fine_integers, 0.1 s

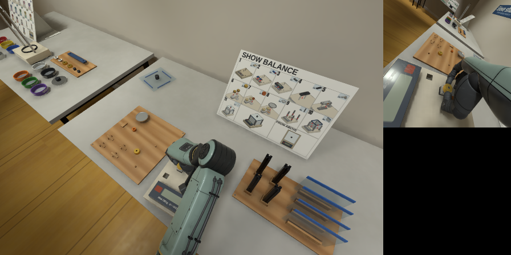R 476 334 51, 0 4 -100, -10 99 4, 7, tips 18 37 129, 26 75 131, 8 53 87, -13 50 78. Base. Camera 347 68 661, 34 50 -79, 80 -60 -3
47606,33383,5089,1574,-31351,-702,739,1831,3731,12869,2629,7484,13119,804,5277,8720,-1341,5002,7772,0,0,0

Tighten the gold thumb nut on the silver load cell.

47545,33462,5061,1571,-31357,-685,0,2434,3781,12769,2385,7226,13015,804,5279,8646,-1340,5002,7783,5,0,1
